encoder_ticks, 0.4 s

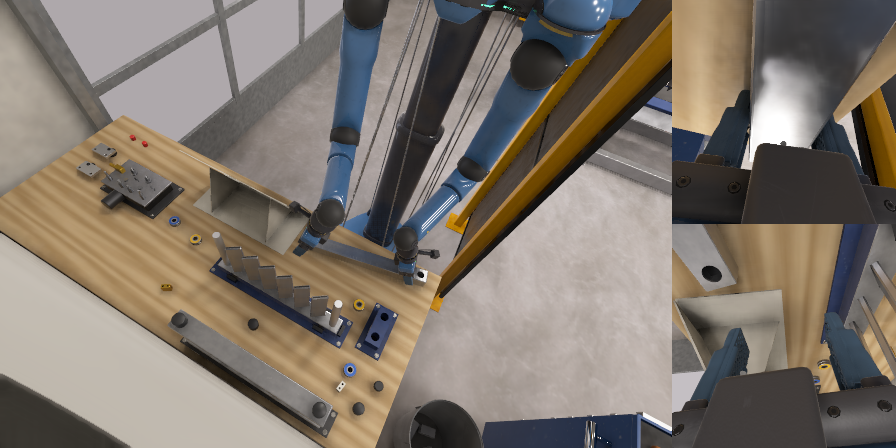R joints -20 10 91 -20 -105 -81, 484 -150 972, 4 -34 -94, 99 10 1, 70. L joints -18 -10 86 -18 -85 -59, 327 206 818, -6 34 -94, -98 -18 -1, 54. Torso joints 842. Base. Camera 925 110 1884, -51 -19 -84, -47 88 9
1824,2165,3082,1817,854,1128,70,1843,1936,3021,1847,1076,1382,54,842,0,0,2048

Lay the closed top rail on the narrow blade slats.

1768,2083,3077,1828,925,1185,70,1844,1936,3022,1848,1076,1382,36,843,0,0,2048
